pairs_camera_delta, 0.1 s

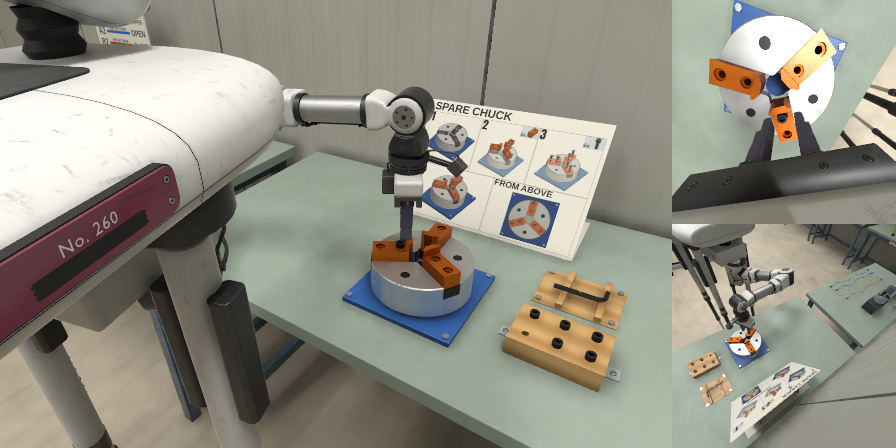R 131 6 860, 4 85 52, -11 52 -85, 29. Base. Camera 1463, -4 -85 -52

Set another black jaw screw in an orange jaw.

position x=+35 y=+4 z=-21 rotation rx=+0.0 ry=+0.0 rz=+0.1 grip=+3 | base forward=+0 left=+0 turn_left=+0.0
